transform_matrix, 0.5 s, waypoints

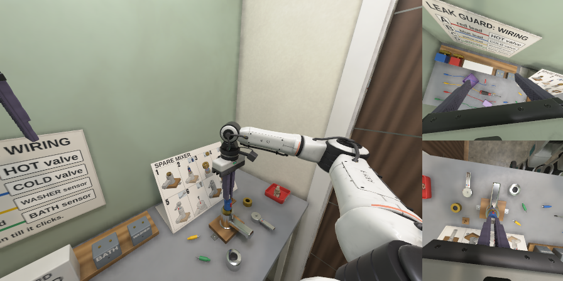R 407 -433 168, 0 0 -100, 6 100 0, 10. L 567 64 459, 31 -8 -95, 33 -93 19, 128. Base. Camera 136 -66 555, 66 -67 -33, -71 -70 0
right matrix: -0.998 0.060 -0.003 0.407 0.060 0.998 -0.001 -0.433 0.002 -0.001 -1.000 0.168; gripper: 0.010
left matrix: 0.894 0.328 0.306 0.567 0.368 -0.926 -0.081 0.064 0.257 0.185 -0.949 0.459; gripper: 0.128
base: 0.000 0.000 0.000

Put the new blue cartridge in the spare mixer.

right matrix: -0.998 0.060 -0.003 0.407 0.060 0.998 0.000 -0.433 0.003 0.000 -1.000 0.162; gripper: 0.000
left matrix: 0.894 0.328 0.306 0.567 0.368 -0.926 -0.081 0.063 0.257 0.185 -0.949 0.459
